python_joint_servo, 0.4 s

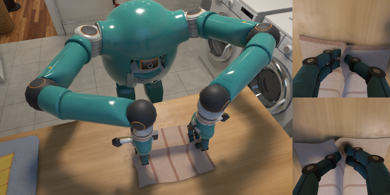R joints 113 57 -68 91 -83 98 63, 542 -136 20, -1 -1 -100, -100 4 1, 3, tips 0 -7 146, 12 12 147, -12 13 146. L joints 131 47 -92 84 -69 84 62, 544 56 20, -1 0 -100, 100 -1 -1, 2, tips 0 13 146, 12 -6 146, -12 -6 146. Torso joints 384. Camera 809 -200 647, -61 18 -77, 27 96 0
right.servo_j([1.979, 0.995, -1.185, 1.597, -1.447, 1.709, 1.096])
right.gripper.move(0.003)
right.move_thumb(0.000, -0.007, 0.146)
right.move_index(0.012, 0.012, 0.147)
right.move_middle(-0.012, 0.013, 0.146)
left.servo_j([2.286, 0.824, -1.604, 1.471, -1.213, 1.463, 1.077])
left.gripper.move(0.002)
left.move_thumb(0.000, 0.013, 0.146)
left.move_index(0.012, -0.006, 0.146)
left.move_middle(-0.012, -0.006, 0.146)
torso.move(0.384)

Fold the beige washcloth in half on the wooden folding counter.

right.servo_j([2.003, 1.004, -1.173, 1.607, -1.441, 1.726, 1.105])
right.gripper.move(0.000)
right.move_thumb(0.000, 0.009, 0.138)
right.move_index(0.012, 0.000, 0.142)
right.move_middle(-0.012, 0.002, 0.142)
left.servo_j([2.312, 0.838, -1.595, 1.485, -1.211, 1.478, 1.086])
left.gripper.move(0.000)
left.move_thumb(0.000, -0.001, 0.139)
left.move_index(0.012, 0.004, 0.142)
left.move_middle(-0.012, 0.003, 0.142)
